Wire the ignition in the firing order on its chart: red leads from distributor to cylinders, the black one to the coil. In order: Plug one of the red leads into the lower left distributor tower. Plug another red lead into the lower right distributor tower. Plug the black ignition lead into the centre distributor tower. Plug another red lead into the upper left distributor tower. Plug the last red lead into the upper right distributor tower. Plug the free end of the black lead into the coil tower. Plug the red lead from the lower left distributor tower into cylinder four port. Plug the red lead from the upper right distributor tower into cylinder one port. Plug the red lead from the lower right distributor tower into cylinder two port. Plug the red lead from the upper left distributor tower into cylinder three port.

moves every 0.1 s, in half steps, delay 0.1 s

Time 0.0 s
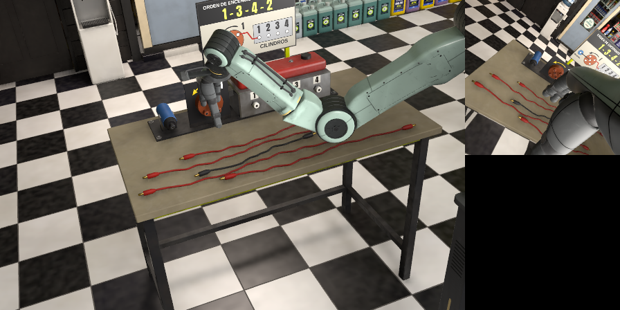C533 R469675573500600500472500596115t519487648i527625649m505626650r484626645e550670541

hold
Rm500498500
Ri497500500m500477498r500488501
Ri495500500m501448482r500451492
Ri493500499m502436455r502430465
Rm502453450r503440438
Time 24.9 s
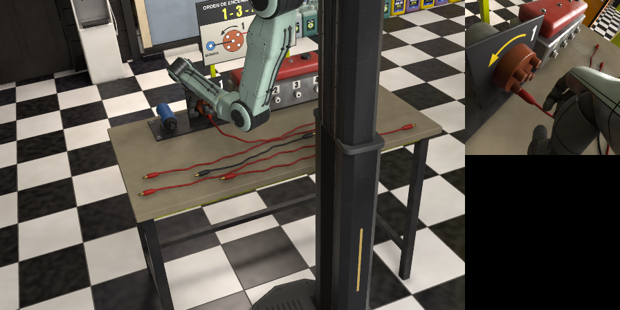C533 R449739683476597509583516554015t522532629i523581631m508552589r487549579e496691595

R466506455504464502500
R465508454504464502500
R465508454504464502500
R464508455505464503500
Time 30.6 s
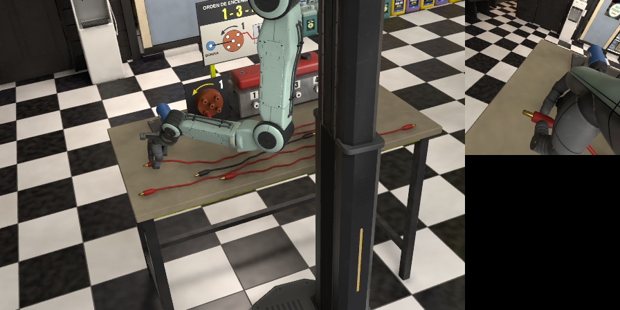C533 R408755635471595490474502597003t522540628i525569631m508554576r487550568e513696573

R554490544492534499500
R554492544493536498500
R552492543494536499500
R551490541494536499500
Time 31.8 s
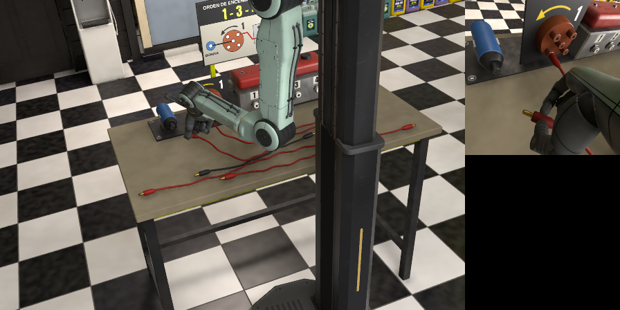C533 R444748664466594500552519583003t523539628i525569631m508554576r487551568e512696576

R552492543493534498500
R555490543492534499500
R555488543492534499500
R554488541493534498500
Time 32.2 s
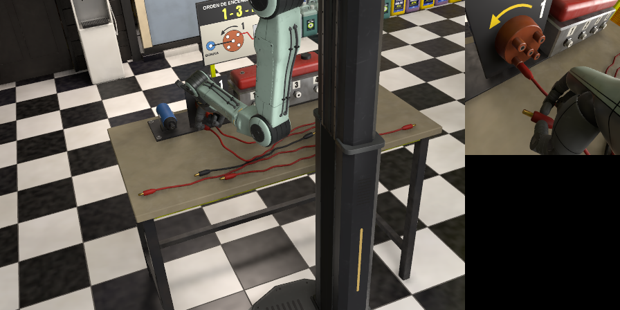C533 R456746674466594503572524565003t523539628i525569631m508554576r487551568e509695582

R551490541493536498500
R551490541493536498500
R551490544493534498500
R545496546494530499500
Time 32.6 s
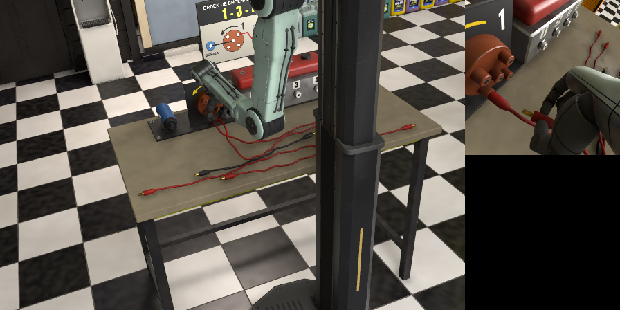C533 R467744683467594507587527542003t523539628i525569631m508554576r487551568e506694590

R523512551496522498500
R500528551497510500500
R491530543500504500500
R491524530
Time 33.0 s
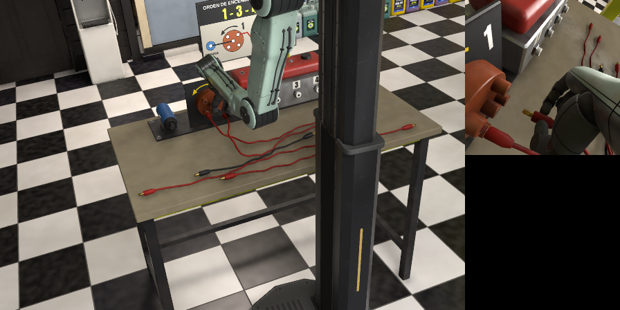C533 R470748693468594507590528532003t523539628i525569631m508554576r487551568e503691598

R494512515
hold
hold
hold
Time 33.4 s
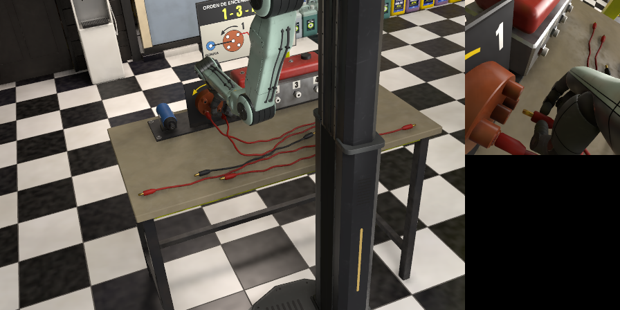C533 R469750696468594508591528532003t523539628i525569631m508554576r487551568e501690602

hold
hold
hold
hold
hold
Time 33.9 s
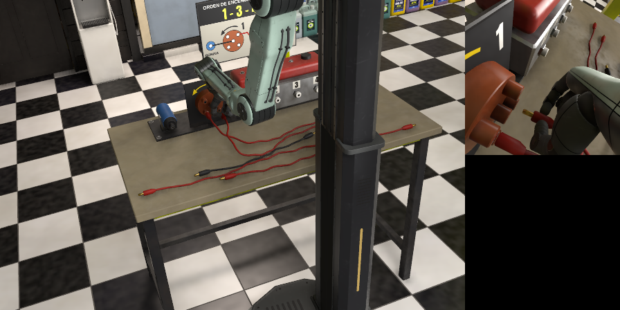C533 R469750696468594508591528532003t523539628i525569631m508554576r487551568e501690602

R500500510
R499500521
R496498521
R497498515
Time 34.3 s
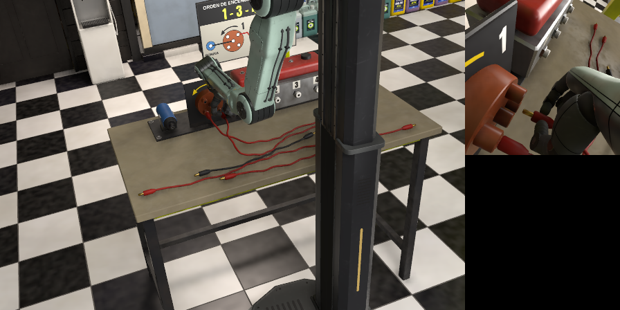C533 R468750699468594508591528532003t523539628i525569631m508554576r487551568e500689605

R496500511
R495500509
R497500505
hold
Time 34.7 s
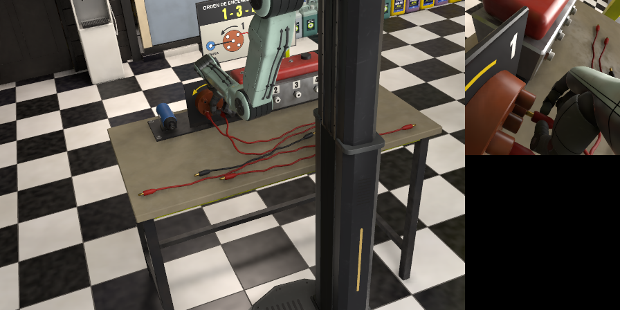C533 R468750701468594508591528532003t522539628i525569631m508554576r487551568e499688606

R498500504
hold
hold
R493498511500502500500t502510496i501490495
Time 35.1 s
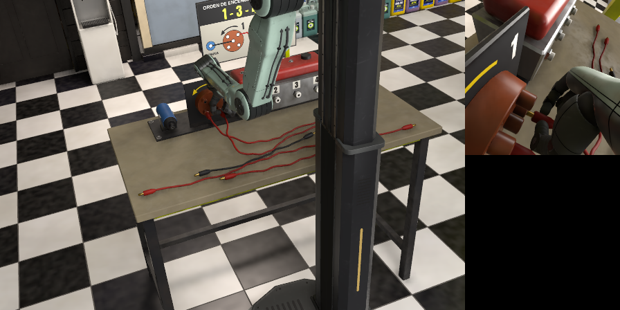C533 R468750701468594508591528532003t522539628i525569631m508554576r487551568e499688606

R488498517500504500500t503513495i502488493
R488498520500504500500
R489500519t503514494i502487492
R488498523
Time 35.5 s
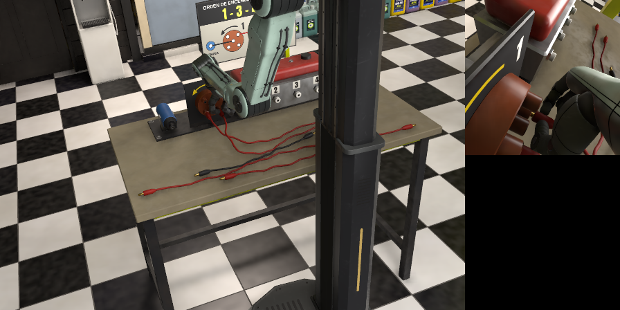C533 R467750703469595509592528529002t521540628i526569631m508554576r487551568e497686610

R485498525
R484498528t504513494i503486493
R487498526500500500500
hold
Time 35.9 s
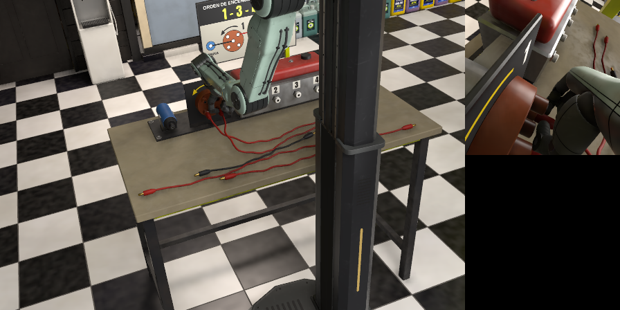C533 R466750705469595509592528529002t519540628i524570631m508554576r487551568e496685612

R491498520
R494498515
R498500507
R501500502
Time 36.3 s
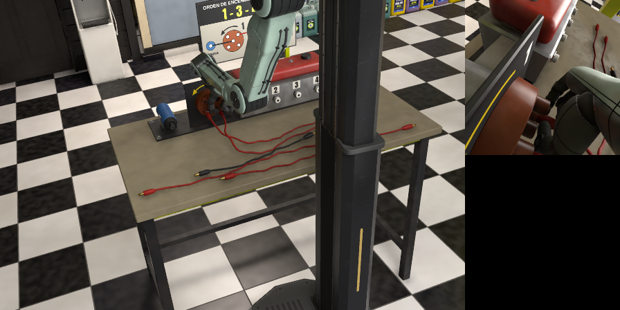C533 R466750705469595509592528529002t518540628i526570631m508554576r487551568e496685611

R504502499
R506502495
R506502495
hold
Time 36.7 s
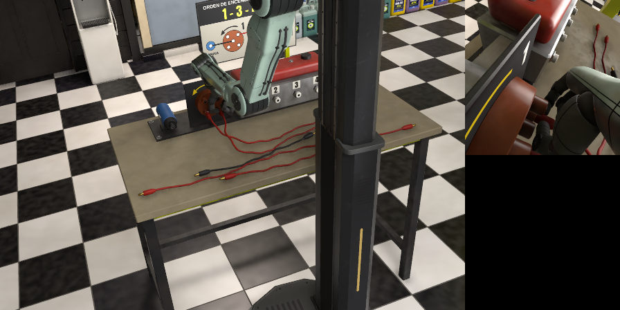C533 R466750705468594509592528529002t520540628i526569631m508554576r487551568e497686610

R505502496
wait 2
Rt501507497i500493496
Rt499500500i500499500
Rt500499500i500501500
R503502495
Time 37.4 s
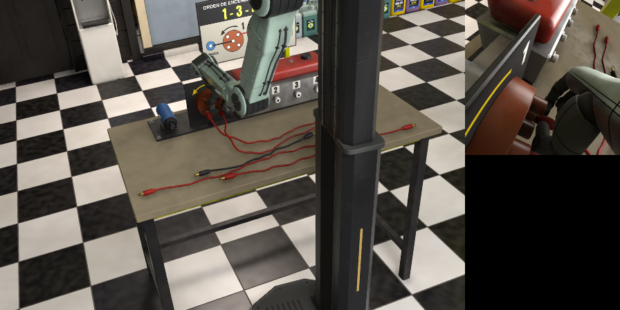C533 R466750705469595509592528529004t520538628i526569631m508554576r487551568e497686610

Rt500499500i500502500
hold
Rt500495500i500506500m500500501r500500501
Rt500491500i498510499m500499506r500498505
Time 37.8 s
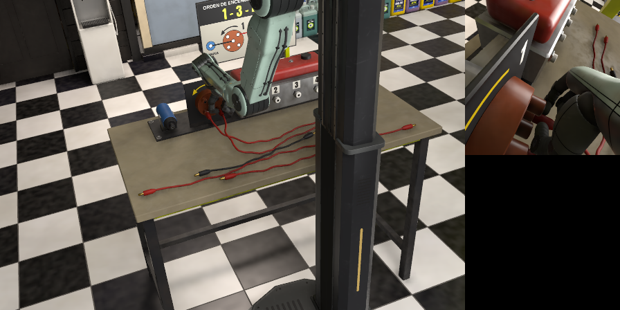C533 R467750704469595509592528529006t521537629i526571631m508554576r487551568e497686610

Rt501490501i498509499m500498509r500499506
Rt501496500m500499509r500499506
Rt501502500i499502500m500500507r500499506
Rt500505500r500499505
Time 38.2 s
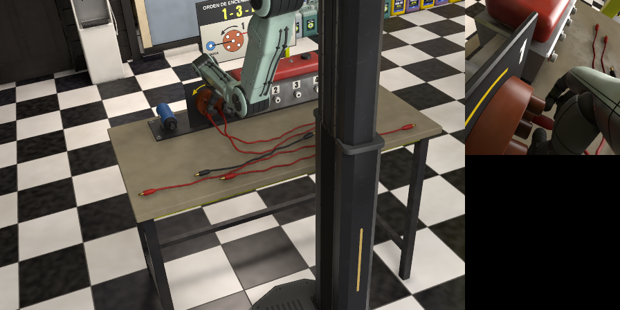C533 R467750704469595509592528529019t522528629i524581630m508552586r487550574e497686610

Rr500499504
Rt500502500m500500501
R504490499
R510470497
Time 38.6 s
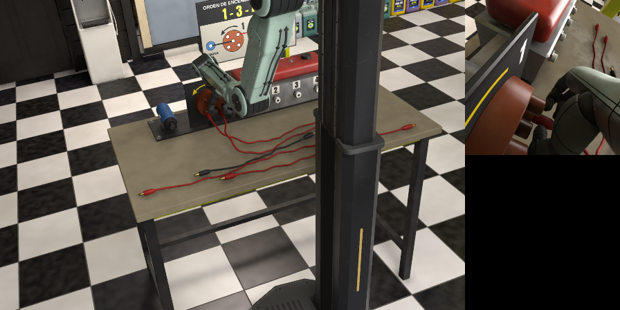C533 R467750704469595509592528529015t522532629i523581631m508552589r487548579e498686609

R519454485500502500500
R529444466499504498500
R544456456500512497500
R560484459501524494500
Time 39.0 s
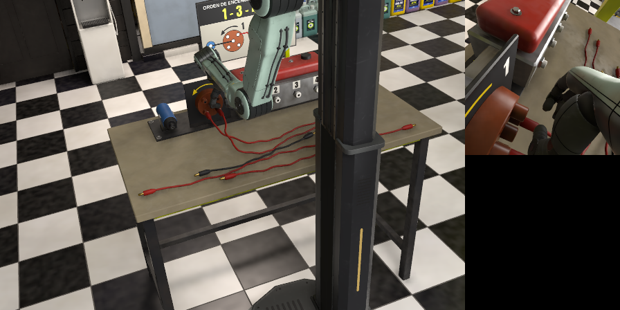C533 R472739699469595510593527527015t522532629i523581631m508552589r487548579e501689604

R569504467500532490500
R572508475500534490500
R571510476500536490500
R569510477500536490500
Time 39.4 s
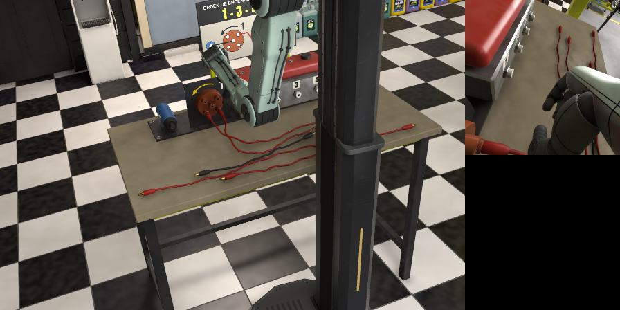C533 R488740693478596517598521504015t522532629i523581631m508552589r487548579e505691599

R568510476500536490500
R570510475500536490500
R569510477500534490500
R568510479502534490500
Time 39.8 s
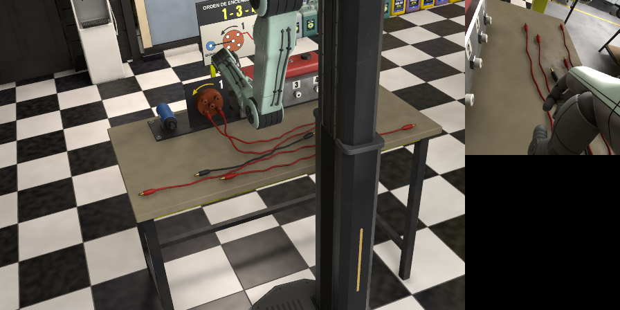C533 R504742687490597522596515477015t522532629i523581631m508552589r487548579e508692598

R568510479505534493500
R568510479508534494500
R566510477511534494500
R565508478511534494500
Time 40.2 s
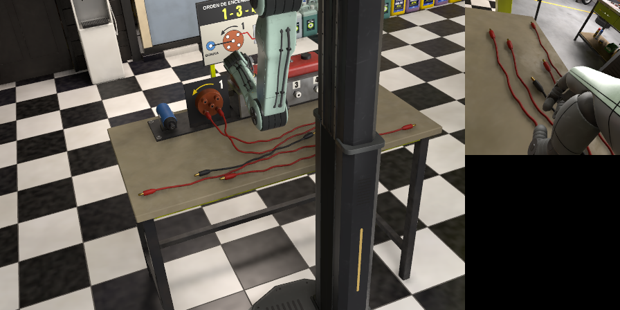C533 R519744683501596528588512453015t522532629i523581631m508552589r487548579e512693595

R566508477509534495500
R565510476508534494500
R565512476507534492500
R566510477502536493500
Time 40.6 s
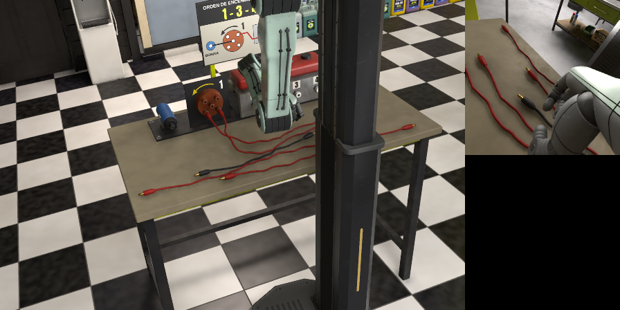C533 R535746678513594533573513433015t522532629i523581631m508552589r487548579e515694593

R556522483494530492500
R536546494484520493500
R518554501481510495500
R504544502486504499500
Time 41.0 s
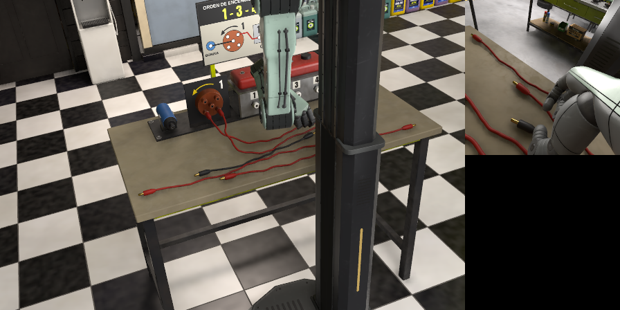C533 R546754675523595523559505419015t522532629i523581631m508552589r487548579e516692601

R498526501492500499500
R499510498
hold
hold
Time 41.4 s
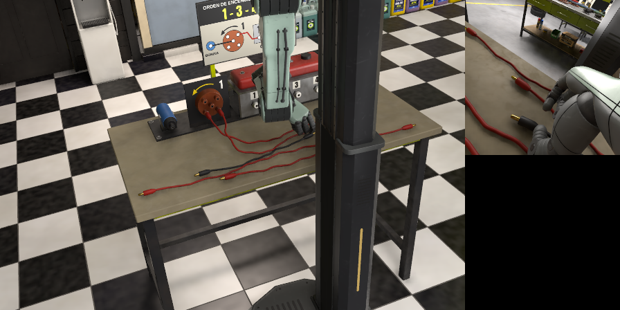C533 R546759675524595517559500419015t522532629i523581631m508552589r487548579e516691603

hold
R511512507
R520524509
R520534509500502500500
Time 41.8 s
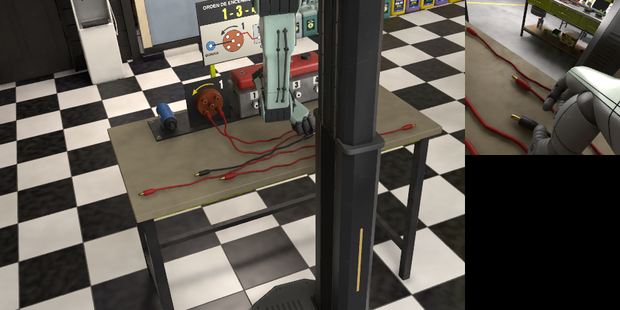C533 R547760675524595517559500419015t522532629i523581631m508552589r487548579e516691604

R516540507t500501500i500498500
R509536505t500504500i500496500
R501524502t501501499i500498499
R499512498t501500500i500499500
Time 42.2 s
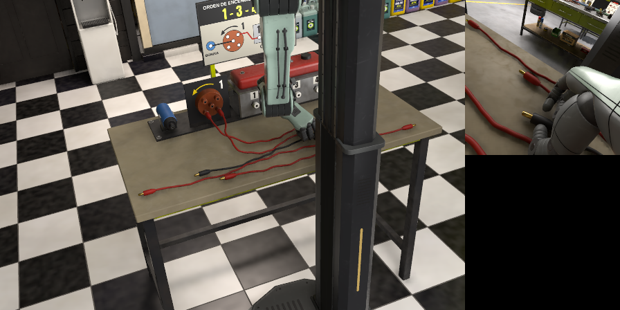C533 R550769677524596517558500418012t522534629i523578631m508552589r487548579e517689609

Rt500501500
Rt500501500i501497500
Rt499500500i500499500
Rt499503500i500496500
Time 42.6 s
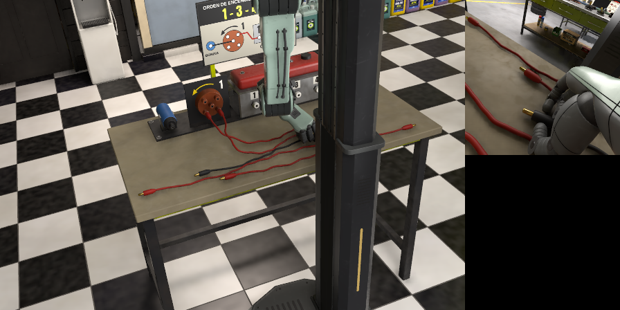C533 R550769677524595517558500419011t523535629i523578630m508552589r487548579e517689609

Rt499504500i500495500
hold
Rt500504500i501495500
Ri501495500
